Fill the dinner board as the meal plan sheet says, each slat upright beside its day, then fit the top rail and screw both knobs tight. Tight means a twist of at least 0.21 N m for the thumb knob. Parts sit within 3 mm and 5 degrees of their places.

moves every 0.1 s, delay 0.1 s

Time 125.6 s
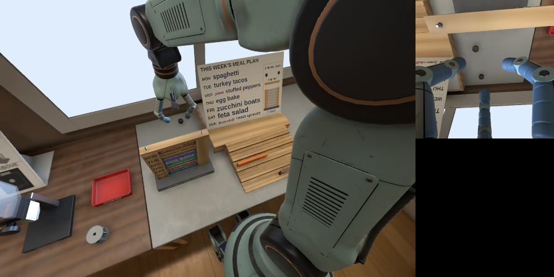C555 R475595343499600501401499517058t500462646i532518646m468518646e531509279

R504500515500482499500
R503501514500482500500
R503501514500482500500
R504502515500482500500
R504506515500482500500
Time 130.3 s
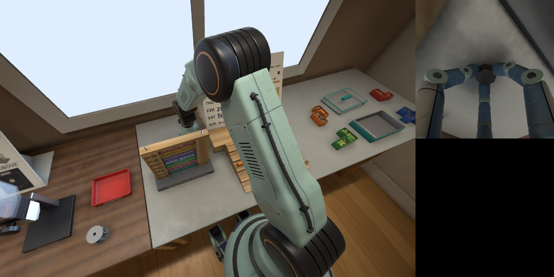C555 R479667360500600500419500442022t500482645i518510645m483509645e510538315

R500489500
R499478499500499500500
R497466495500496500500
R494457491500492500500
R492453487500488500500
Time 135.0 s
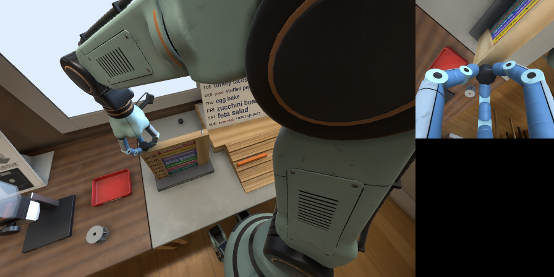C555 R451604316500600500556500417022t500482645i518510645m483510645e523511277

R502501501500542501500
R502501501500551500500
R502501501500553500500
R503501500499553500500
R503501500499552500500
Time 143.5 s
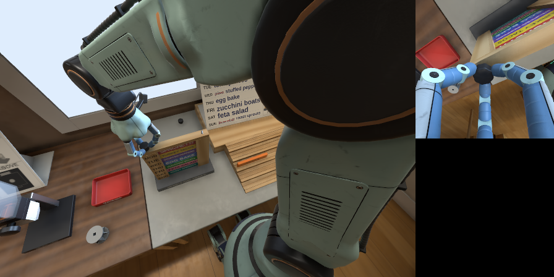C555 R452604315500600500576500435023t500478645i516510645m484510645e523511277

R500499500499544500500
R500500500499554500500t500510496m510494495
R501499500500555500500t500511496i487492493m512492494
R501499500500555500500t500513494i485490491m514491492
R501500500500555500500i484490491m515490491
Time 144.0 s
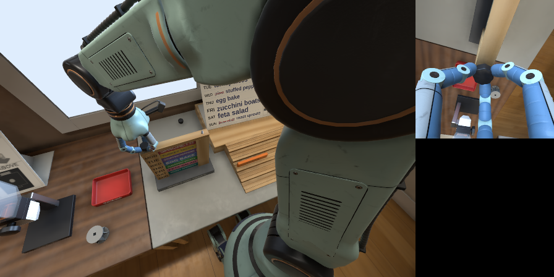C555 R452604315500600500492500400022t500479646i515510645m484510645e524511277

R501500501500555500500t500513494i485490491
R502499500500556500500
R502499500499556500500
R502499500499555500500
R502499500500556500500
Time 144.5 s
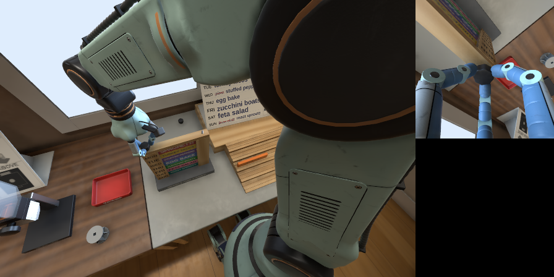C555 R452604315500600500406500466022t500480645i515510645m484510645e523511277

R503499500500556500500
R503499499499556501500
R503500499499555500500
R503499499499555500500i485488491
R502499499500556500500
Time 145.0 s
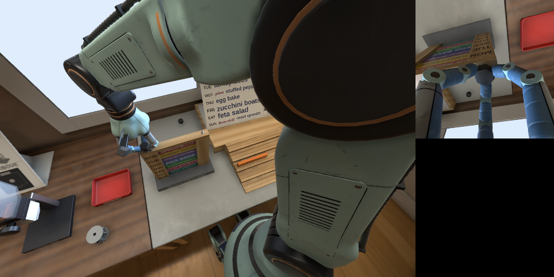C555 R452604315500600500417500556022t500480645i515511645m485511645e524511277

R502500499500556500500
R502500498499556500500
R502499498499555500500
R502499498500555500500
R501500498500555500500
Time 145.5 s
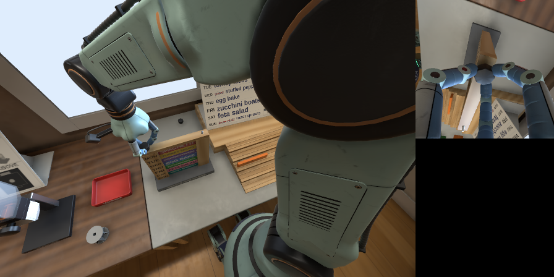C555 R452604315500600500517500598022t500480645i516510645m485511645e524511277

R501500498499555500500
R501499499499556500500
R501499498500556500500
R501500498500556500500
R500500498500555501500i482490490m512488492
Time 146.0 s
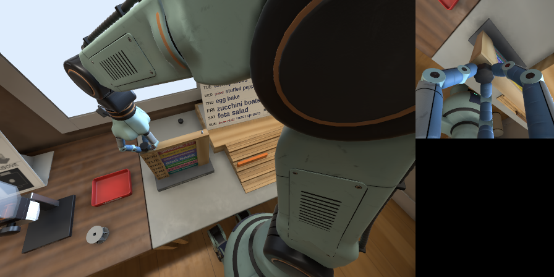C555 R452604315500600500590500544022t500479645i517509645m486511644e523511277

R500499499500555500500
R500499499499552500500
R500500499499533500500
R500499499500512500500
Rt500511495i487492492m510491493
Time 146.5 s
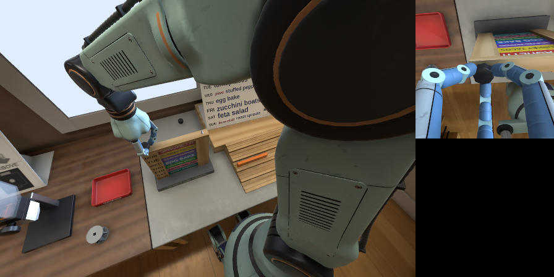C555 R452604315500600500597500475022t500479645i516509645m485510644e523511277

Rt500509496i489493494m508492495
Rt500508497i491494495m507493496
Rt500503499i496498499m503498499
Rt500499500i501501500m499501500
Rt500497500i502502500m497502500
Rt500497500i502502500
hold
Rt500501500
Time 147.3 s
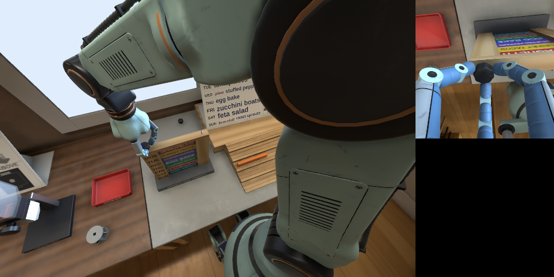C555 R452604315500600500597500475030t500475646i519512646m482512645e523511277

Rt500499500i503501500m497501501
R500501500500496500500i504502500m496501501
R500501500500477500500m496501501
R500500500500456500500t500499501m497501501
R500500500500447500500i501500501m498501501
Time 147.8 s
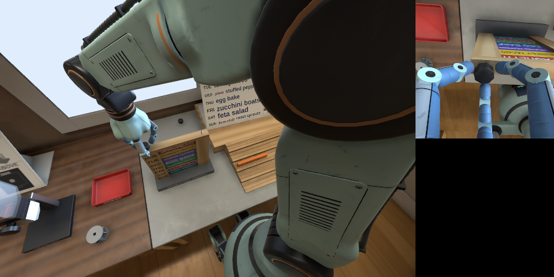C555 R452604315500600500598500519036t500473646i523514646m478513646e523511277

R500500500500445500500
R500500500501444500500i501500500
R500500500501444500500
R500500500500444500500
R500500501500444499500
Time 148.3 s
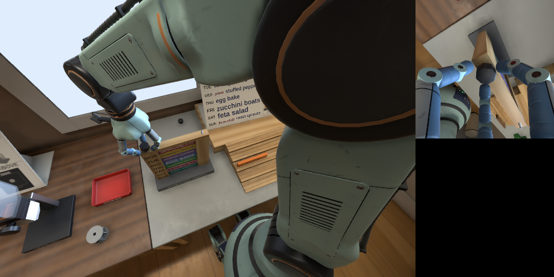C555 R452604315500600500543500590038t500473647i524513646m477513647e524511277

R500500501500445499500
R500500500500446500500
R500500500500444500500
R500500500500444500500
R500500500500445500500
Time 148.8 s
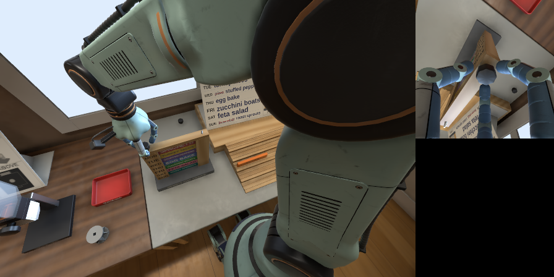C555 R452604315500600500443500582038t500473647i524514646m477513647e523511277

R500500500500445500500
R500500500501445500500
R500500500501444500500
R500500499500444499500
R500500500500445499500
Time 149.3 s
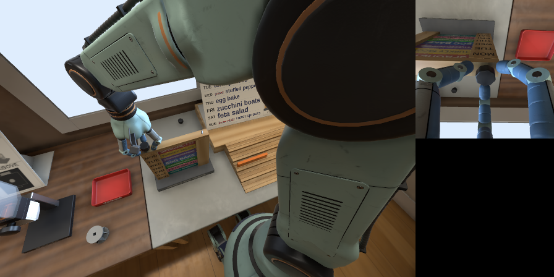C555 R452604315500600500400500492038t500473647i524514646m477513647e523511277

R500500500501446500500
R500500500501445500500
R500500500500444500500
R500500500500445499500
R500500500501445499500
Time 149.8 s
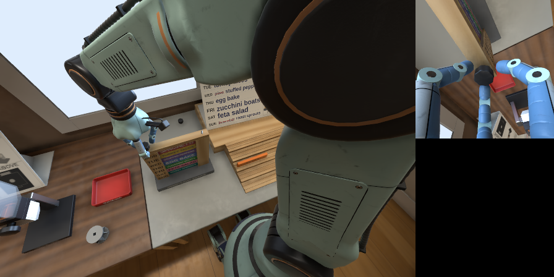C555 R452604315500600500456500410038t500473647i524514646m477513647e523511277

R500500500501444500500
R500500500500445500500
R500500500500445500500
R500500500500446500500
R500500500500449500500
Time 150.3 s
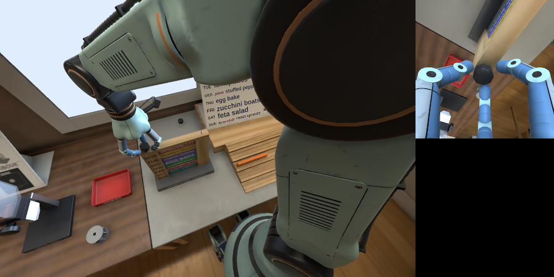C555 R452604315500600500563500422038t500473647i524514646m477513647e523511277

R500500500500467500500
hold
R500500500501498500500
hold
hold
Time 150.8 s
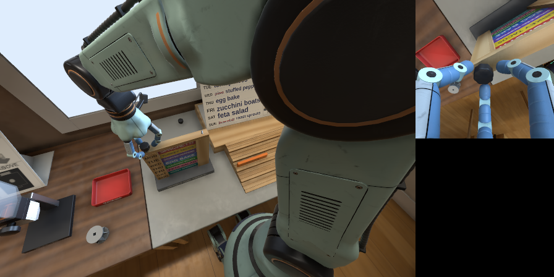C555 R452604315500600500577500436038t500473647i524514646m477513647e523511277

Rt500507500i495498500m505497500
Rt500511500i490494500m510494500
Rt500506500m506496500
Rt500499499i496497500m505497500
Rt500507497i496498498m505497497
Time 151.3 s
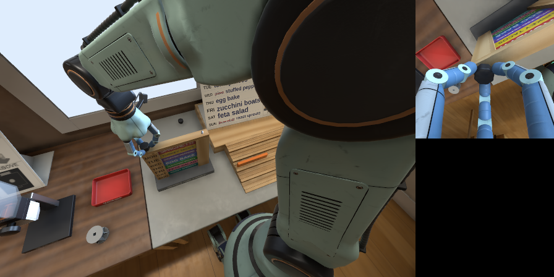C555 R452604315500600500577500436026t500477648i517510647m482510648e523511277

Rt500514494i489494494m513493493
Rt500520492i482491490m519489489
Rt500521491i480489488m521488488
R501500499499504500500t500519491
R501500499499523500500m521488487
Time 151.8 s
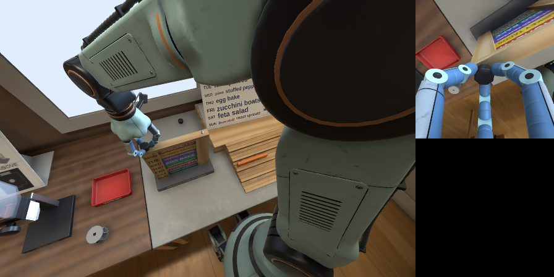C555 R452604315500600500575500434023t500479647i516509646m484510647e523511277

R501500499500544500500
R501499499500554500500
R501499499499556500500i480491489m520486488
R501500499499556500500
R501500499500556500500
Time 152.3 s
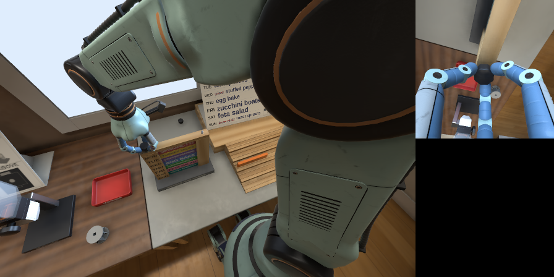C555 R452604315500600500493500400023t500480647i516509646m484510647e523511277

R501499499500557500500
R501499499499557500500
R501500500499556500500
R501500500500556500500
R501499499500556500500
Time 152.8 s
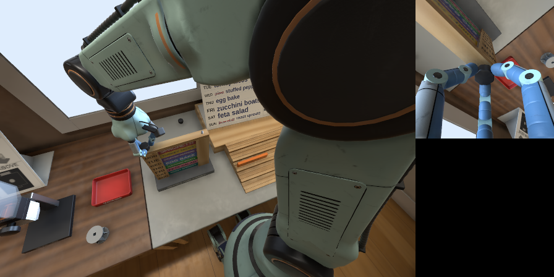C555 R452604315500600500406500467022t500480647i516509646m484511647e523511277

R501499499499556501500
R502500499499556501500t500517492m520485486
R502500499499556500500
R501499499499556500500
R501499500500557500500
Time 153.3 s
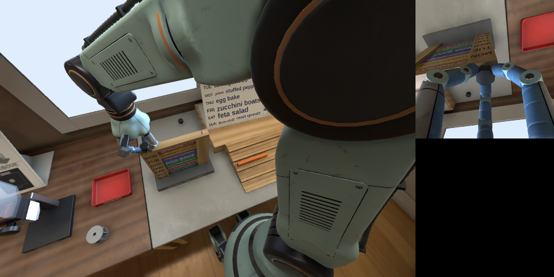C555 R452604315500600500417500556022t500481646i516510646m483511647e524511277

R501499500500557500500
R501499499499556500500
R502500499499557500500t500516493i479489488m520484487
R502500499500556500500
R502499499500556500500
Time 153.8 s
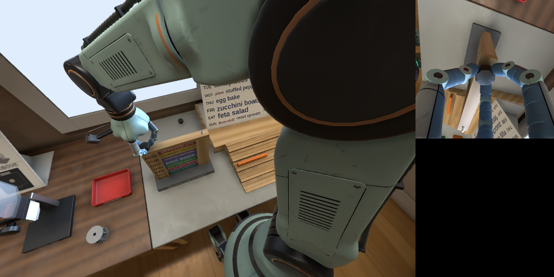C555 R452605315500600500507500600022t500481647i517510646m484511646e523511277

R502499499500557500500
R502500499500557500500
R502500499500556501500i478491488m519483487
R502499499500555501500
R502500499499556500500
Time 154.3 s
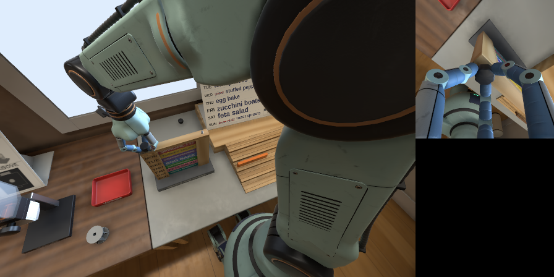C555 R452605315499600500590500544023t500480647i517509646m484510646e524511277

R501500499499556500500
R501499498500553500500
R501499498500533500500
R501500499500512500500
hold
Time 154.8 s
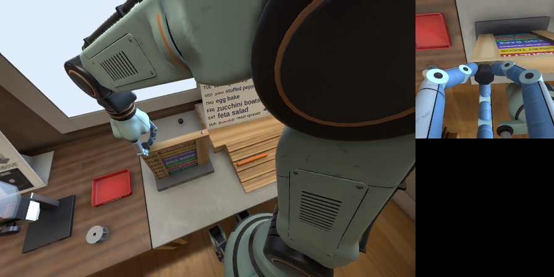C555 R452605315499600500597501475022t500480647i516509646m484509646e524511277

Ri478493488
Rt500514494i484494492m515488491
Rt500505499i494498498m505496498
Rt500499500i501500500m499501500
Rt500497500i503501500m498502500
Rt500496499i504503499m496502499
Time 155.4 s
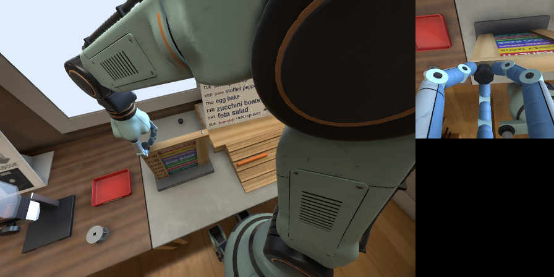C555 R452604315500600500597501475027t500477648i519509647m482511647e524511277

R500500499t500494499i506505500m494503500
Rt500495499i504504500
Rt500498499
R500500500500497500500
R500500500500477499500t500501500
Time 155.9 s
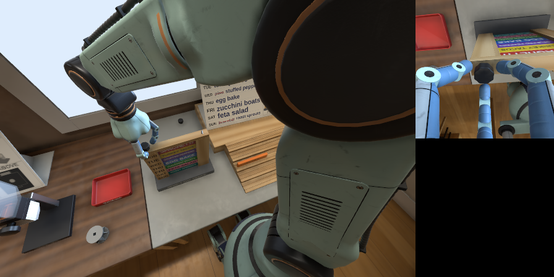C555 R452605315500600500598500481039t500472646i523514646m476513647e523511277

R500500500500456499500
R500500500500446500500
R500500500500446500500
R500500500500445500500
R500500500500444500500
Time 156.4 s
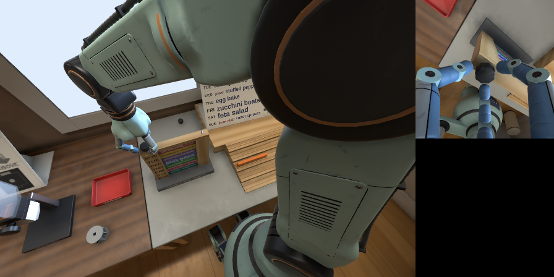C555 R452605315500600500569500573039t500472647i523514646m476513647e523511277

R500500500500445500500
R500500500501445500500
R500500500501444500500
R500500500500444499500
R500500501500446499500
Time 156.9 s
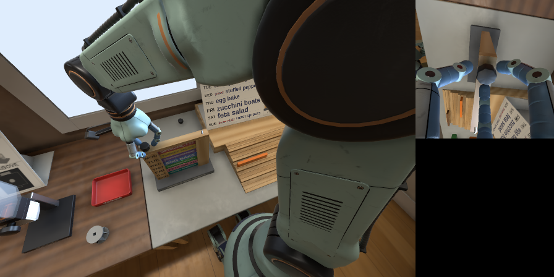C555 R452604315500600500472500596039t500472647i523514646m476513647e523511277

R500500501500445500500
R500500500500444500500
R500500499500445500500
R500500500500445500500
R500500500501444500500
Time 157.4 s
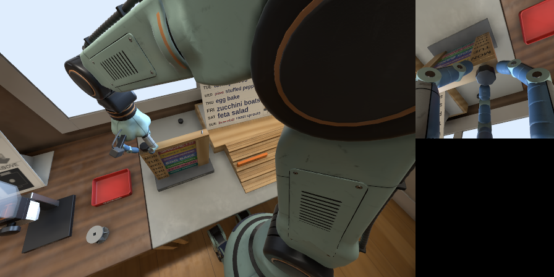C555 R452604315500600500403500524039t500472647i523514646m476513647e523511277

R500500500501444499500
R500500500501445499500
R500500500500444500500
R500500500500445500500
R500500500500444500500
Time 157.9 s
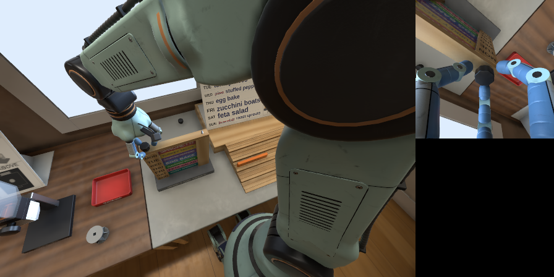C555 R452604315500600500423500437039t500472647i523514646m476513647e523511277

R500500500501444499500
R500500500501446499500
R500500500500445500500
R500500500500444500500
R500500500500444500500
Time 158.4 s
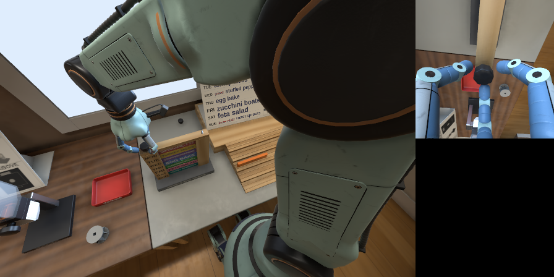C555 R452604315500600500516500401039t500472647i523514646m476513647e523511277

R500500500501445500500
R500500500501449500500
R500500499500468500500
R500500500
hold
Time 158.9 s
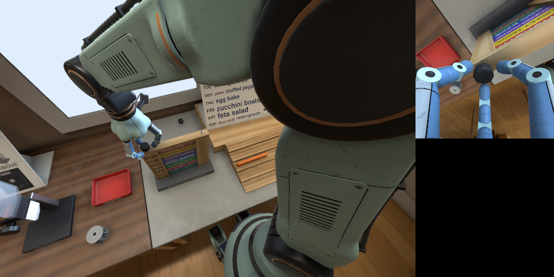C555 R452604315500600500576500435039t500472647i523514646m476513647e523511277

R500500500500500500500
hold
Rt500506500i496497500m506497500
Rt500512500i491494500m510494500
Ri491494500
Rt500503498i496498498m504498497
Rt500508495i492495494m510494493
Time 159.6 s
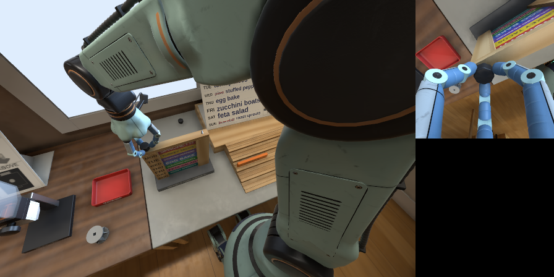C555 R452604315500600500576500435025t500479648i517510647m483510648e523511277

Rt500514492i485491490m517490489
R501500500500504500500t500512494i488493493m514491492
R501499500500523500500t500509496i491495496m510493495
R501499500500544500500t500510495i491495495m511492494
R501499500500554500500t500512494i489494494m513491492
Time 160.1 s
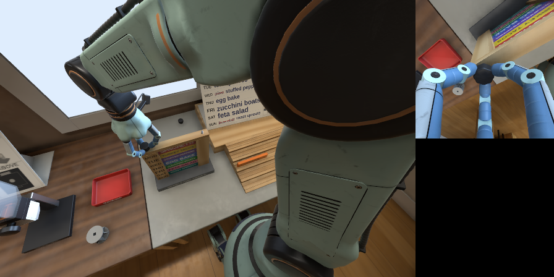C555 R452605315500600500551500414023t500479646i516509645m483510646e523511277

R501499500500555500500t500514494i487492493m515490491
R501499500499556500500t500514493i487492492m516490490
R501499500499556500500
R502499500500557500500m516489490
R502499500500556500500
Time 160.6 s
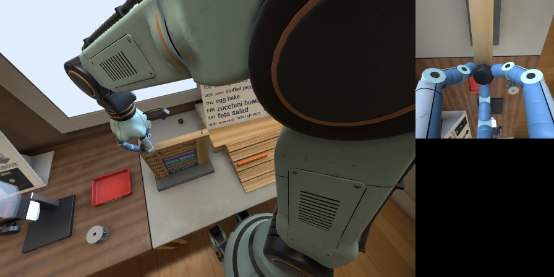C555 R452605315500600500461500408023t500479645i515510644m483510645e523511277

R502499500500556500500i488490493
R502498500499557500500
R502498500499556500500
R502499499500556500500
R502499499500556500500
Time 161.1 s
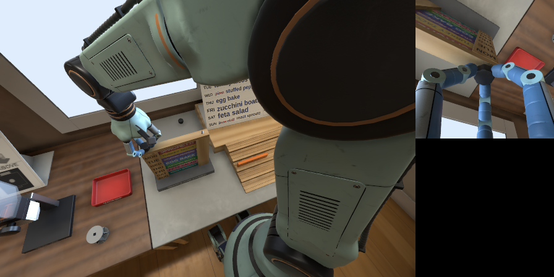C555 R452605315500600500400500498023t500480645i515510645m483510645e523511277

R502499499499556500500
R502499499499556500500
R502499499500555500500
R502499499500556500500t500512495i488489492m516487490
R502499498500556500500
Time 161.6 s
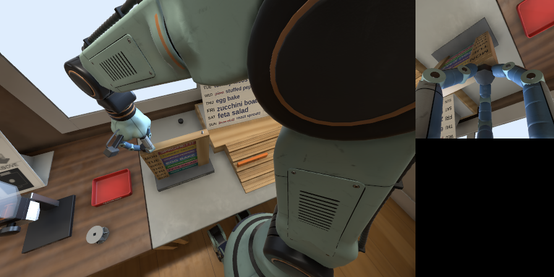C555 R452605315500600500447500585023t500480645i516510645m484510645e523511277

R502499498500557501500
R501499499500557501500
R501499499499556500500
R500499499499556500500t500513494i486490492m514487491
R500499498500557500500
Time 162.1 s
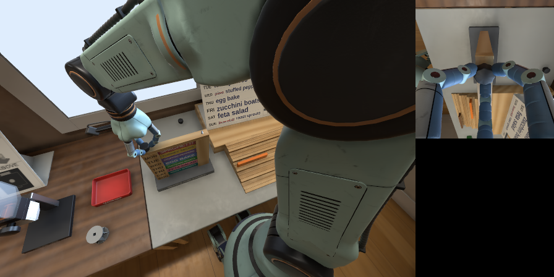C555 R452605315500600500538500593023t500480645i517509645m485510645e523511277

R500499498500556501500
R500499499500555501500
R500499499500556500500
R500499499500555500500
R500499499500552500500i485491492m513487491
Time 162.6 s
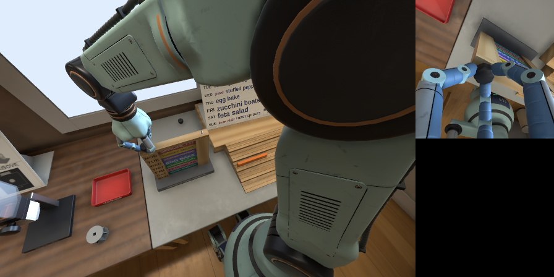C555 R452605315500600500599500514023t500479646i517509645m485510645e523511277

R500499500500533500500
hold
Rt500512495i489493494m510489493
R500499500500500500500t500510496i492495496m507491495
hold
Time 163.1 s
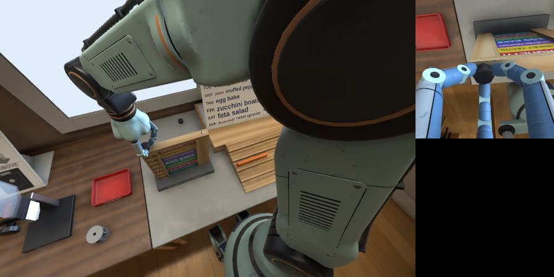C555 R452605315500600500597500475023t500479646i517509645m484509645e523511277

Rt500508497i494496497m506493496
Rt500503499i498498499m502498499
Rt500499500i501500500m500501500
Rt500497500i503501500m498501500
Rt500497500i503501500m497501500
Ri502501500
Ri502501500m497502500
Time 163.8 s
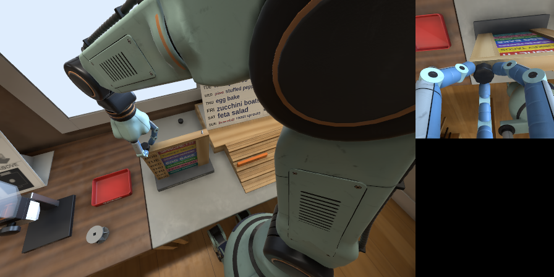C555 R452605315500600500597500475031t500475646i520511645m480511646e523511277

Rt500499500i502502501m497502501
R500500500500496500500t500499500i503502501m497502501
R500500500500478500500t500499500i502502501
R500500500500459500500t500499500m499501500
R500500500500449500500
